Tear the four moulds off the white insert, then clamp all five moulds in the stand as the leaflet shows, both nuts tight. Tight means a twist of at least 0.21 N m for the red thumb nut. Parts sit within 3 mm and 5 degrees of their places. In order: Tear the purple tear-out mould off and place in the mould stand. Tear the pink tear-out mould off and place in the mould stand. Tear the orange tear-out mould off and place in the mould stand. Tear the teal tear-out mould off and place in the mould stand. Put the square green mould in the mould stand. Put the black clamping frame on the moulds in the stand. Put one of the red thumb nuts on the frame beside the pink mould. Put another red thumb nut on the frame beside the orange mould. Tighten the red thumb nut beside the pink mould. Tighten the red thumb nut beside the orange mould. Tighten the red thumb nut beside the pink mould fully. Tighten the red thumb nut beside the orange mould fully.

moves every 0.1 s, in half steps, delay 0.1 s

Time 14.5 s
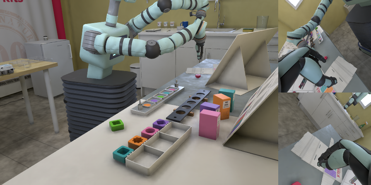C520 R586572584500600500543500590000t513534605i518543605m504542605e514548533 L591544632500600500544500590032t513491604i513430605m505463562e539496622

Rt503523489i498484493m500492496 B501492499
Rt504526486i497482491m501492495 B501487498
Rt504524487m501493496 B501481497
Rt502507497i498494497m502499499 B502475497
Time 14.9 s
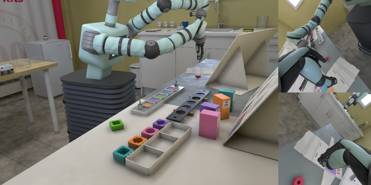C520 R584572578500600500544500590000t511541602i518539604m502539604e512548527 L590544626500600500544500590032t513491604i513430605m505463562e537496616

Rt505518491i498487493m502495497 B503470497
R496496499t505521488i498485491m502493496 B503465496
B503459495
Ri498485492 B504455494
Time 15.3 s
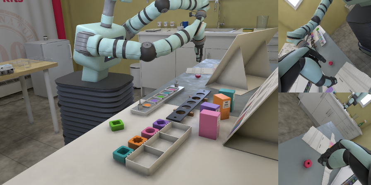C520 R579572561500600500545500589000t511541602i518538604m504540604e506548511 L585544609500600500546500589032t513491604i513430605m505463562e532496599

B504451493
B504446493
B504442493
B504439492
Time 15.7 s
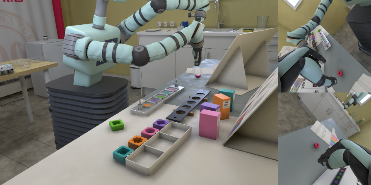C520 R570571536500600500547500588000t511541602i518538604m504540604e497548487 L578544583500600500547500588032t513491604i513430605m505463562e525496575

B505436492
B505434492
B505432491
B505430491
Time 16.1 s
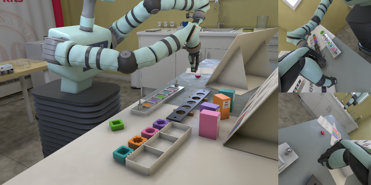C520 R559572504500600500549500587000t511541602i518538604m504540604e484548458 L568544551500600500550500587032t513491604i513430605m505463562e514496545

B506429491
B506429491
B505429491
B505429491
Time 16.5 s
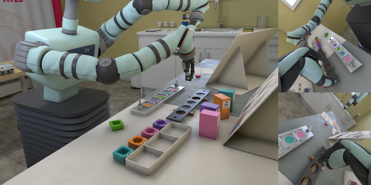C520 R546572470500600500551500586000t511541602i518538604m504540604e470548426 L556544517500600500552500585032t513491604i513430605m505463562e502496512

B506429491
B505431491
B505433491
B505435492
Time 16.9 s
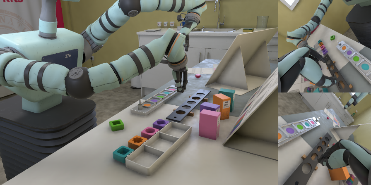C520 R532571437500600500554500584000t511541602i518538604m504540604e455548396 L543544484500600500555500584032t513491604i513430605m505463562e490496481

B505437493
B504440492
B504444493
B504448494
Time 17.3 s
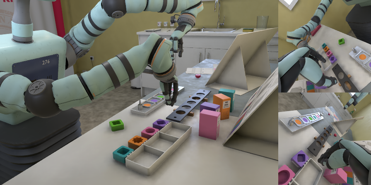C520 R519571409500600500556500583000t511541602i518538604m504540604e441548370 L532544456500600500556500583032t513491604i513430605m505463562e478496454

B504452494
B504456494
B503461495
B503466496
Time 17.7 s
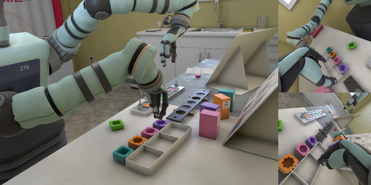C520 R509571389500600500557500582000t511541602i518538604m504540604e431548351 L523544435500600500558500582032t513491604i513430605m505463562e469496434

B502472496
B502477497
B501483498
B501489499
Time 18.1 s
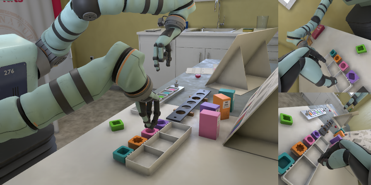C520 R504571378500600500558500581000t511541602i518538604m504540604e425548341 L518544424500600501559500581032t513491604i513430605m505463562e465496424

B501494499
hold
hold
hold
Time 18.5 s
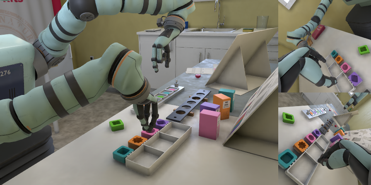C520 R504571377500600500558500581000t511541602i518538604m504540604e424548339 L518544423500600500559500581032t513491604i513430605m505463562e464496422

hold
hold
hold
L500500500498498499500
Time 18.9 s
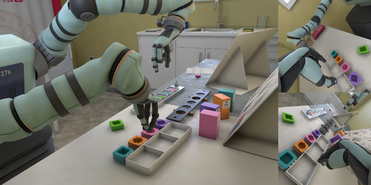C520 R504571377500600500558500581000t511541602i518538604m504540604e424548339 L518544423500600500559500581032t513491604i513430605m505463562e464496422

L504504501497496498500
L512510501496492495500
L520518502496486492500e517536490
L528524506494484488500e522550486
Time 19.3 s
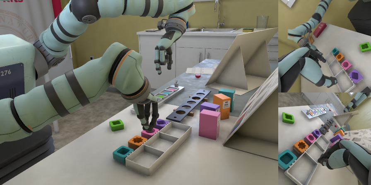C520 R504571377500600500558500581000t511541602i518538604m504540604e424548339 L521547423503600498553500585032t513491604i513430605m505463562e466500421

L535528506492482484500e523556485
L542528506491480479500e525568486
L549528508492480474500e525578486
L551526508491484469500e521584488
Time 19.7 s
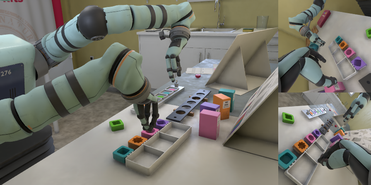C520 R504571377500600500558500581000t511541602i518538604m504540604e425548339 L532554424519598493540499591032t513491604i513430605m505463562e470513418

L552522503491488461500e518592489
L551518498493492455500e513602489
L545514486491500451500e507612493
L535506469490510449500e501618498
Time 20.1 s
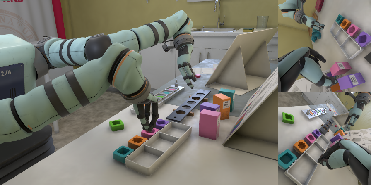C520 R504571377500600500558500581000t511541602i518538604m504540604e424548339 L545558423549586488534494594032t513491604i513430605m505463562e473534415

L520504448492520447500e493622502
L504496434489530447500e489620512
L495466435485532449500e499608532
L496414458481526454500e525576560
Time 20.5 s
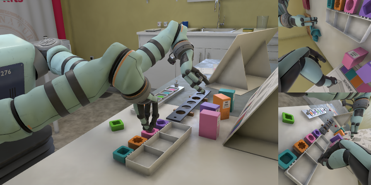C520 R504571377500600500558500581000t511541602i518538604m504540604e424548339 L548555409574561470548486587032t513491604i513430605m505463562e471557417

L495374484483518465500e553538590
L482372494490516480500e563512610
L464408489498520496500e558500617
L450456481507522510500e546494613
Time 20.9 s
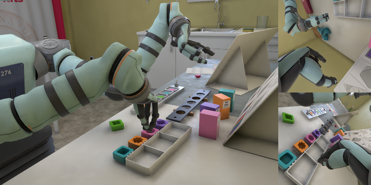C520 R504571377500600500558500581000t511541602i518538604m504540604e424548339 L545531405577547456556483581032t513492604i513430605m505463562e483562439

L444502482517520525500e534490606
L444538489523516536500e525486602
L446564503528510547500e515484598
L449578520530502554500e510482589
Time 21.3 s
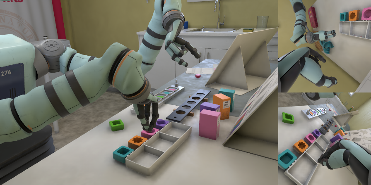C520 R504571377500600500558500581000t511541602i518538604m504540604e424548339 L532540403557572460569485571032t513492604i513430605m505463562e490559462

L454582533532494555500e504480580
L461578541532490555500e498480570
L464568546528486553500e496478559
L469556546526482546500e494482550
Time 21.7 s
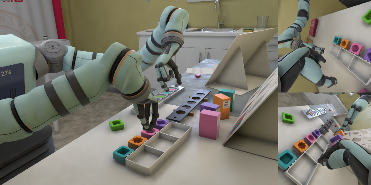C520 R504571377500600500558500581000t511541602i518538604m504540604e424548339 L522559412524596484567495574032t513492604i513430605m505463562e490555479

L474544543522484538500e493484540
L480532535516486532500e496486529
L487520525511488523500e498490516
L492508514507494510500
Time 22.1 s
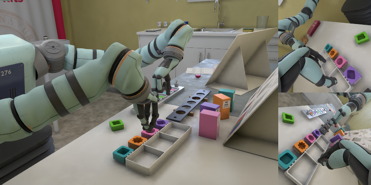C520 R504571377500600500558500581000t511541602i518538604m504540604e424548339 L517567420501600499559500581032t513492604i513430605m505463562e489552488

L494500505
L496498499502500501500
hold
hold
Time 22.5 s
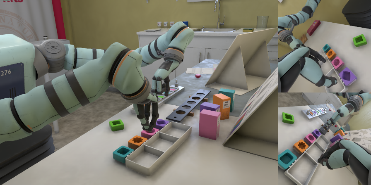C520 R504571377500600500558500581000t511541602i518538604m504540604e424548339 L517568421499600501559500581032t513492604i513430605m505463562e488552488

L497496500
hold
R494508498 L496510499
R493530493 L496534499
R494540491 L496546499
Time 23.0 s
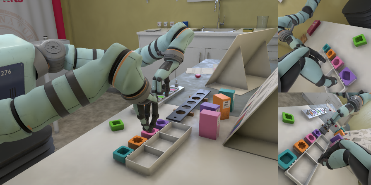C520 R503573377500600500558500581000t511541602i518538604m504540604e424550339 L517570421500600500559500581032t513492604i513430605m505463562e488554488

R494538491 L496544499
R495526494 L496528499498500499500
R494508498 L496510499
hold
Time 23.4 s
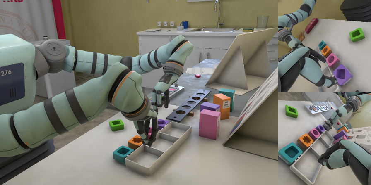C520 R503581375500600500558500581000t511541602i518538604m504540604e423554338 L516579421500600500559500581032t513492604i513430605m505463562e487559489

hold
hold
hold
hold
L497494498
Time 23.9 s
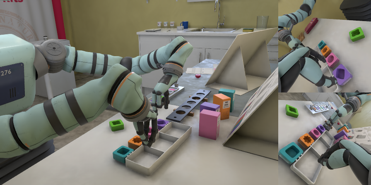C520 R503581375500600500558500581000t511541602i518538604m504540604e423554338 L516579421500600500559500581032t513492604i513430605m505463562e487559489

hold
hold
hold
R495522506 L495516506
R495546511 L496532512
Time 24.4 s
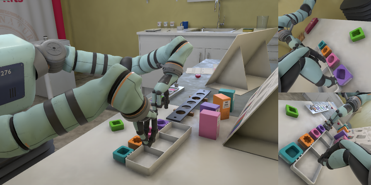C520 R503582375500600500558500581000t511541602i518538604m504540604e422555338 L516579421500600500559500581032t513492604i513430605m505463562e486560489

R496552509 L497538510500498500500
R496550505 L496538505
R494538501 L496534502
R496524499 L496526499
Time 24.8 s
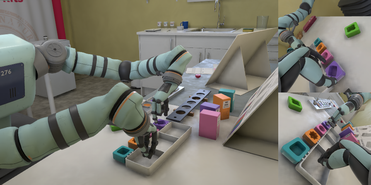C520 R503594377500600500558500581000t511541602i518538604m504540604e421562339 L516589423500600500558500581032t513492604i513430605m505463562e484565491

R496510499 L496512499
hold
hold
hold
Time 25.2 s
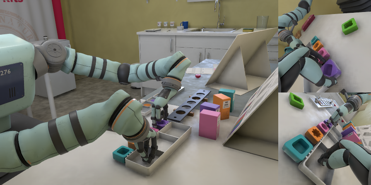C520 R502595377500600500558500581000t511541602i518538604m504540604e421562340 L516592423500600500558500581032t513492604i513430605m505463562e483566491

Lt500496500i500503500
Lt500494500i500505500
hold
Lt499500500i500505500
Li500505500
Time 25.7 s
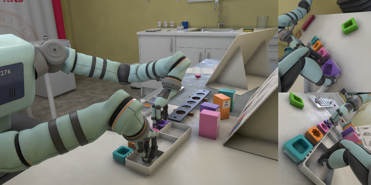C520 R502595377500600500558500581000t511541602i518538604m504540604e421562340 L516592423500600500558500581028t513489605i513435605m505463562e483566491

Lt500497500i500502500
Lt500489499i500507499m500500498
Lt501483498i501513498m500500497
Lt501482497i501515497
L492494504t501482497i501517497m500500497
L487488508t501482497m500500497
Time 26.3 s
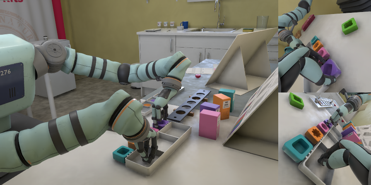C520 R502595377500600500558500581000t511541602i518538604m504540604e421562340 L516592423500600500558500581025t513487605i513436605m505463560e483566491

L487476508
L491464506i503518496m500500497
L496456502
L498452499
